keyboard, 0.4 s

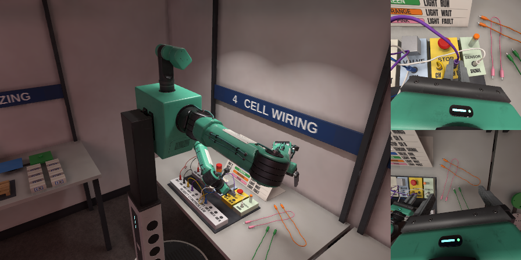R 429 751 1060, 24 94 25, 72 0 -69, 110. L 217 995 1259, 67 71 23, 33 0 -94, 12. Base. Camera 1089, 0 42 91, 100 1 0

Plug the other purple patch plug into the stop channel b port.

L> f6 s1 x11
